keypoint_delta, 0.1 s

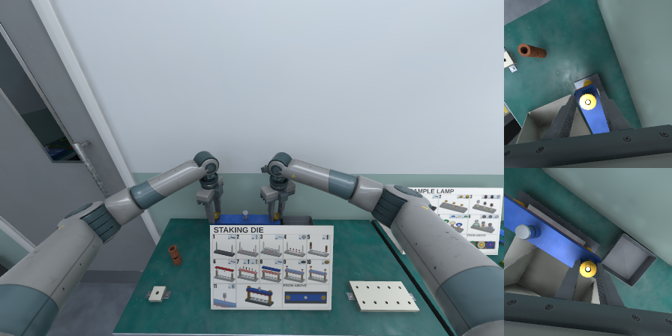R 101 578 506, 1 100 0, 90 -1 43, 32. L -157 576 511, 0 100 0, 27 0 96, 50. Base. Camera 1553, 0 55 84, 100 0 0

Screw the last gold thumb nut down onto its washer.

R500500501500500520500500477 L500500500 B500500500
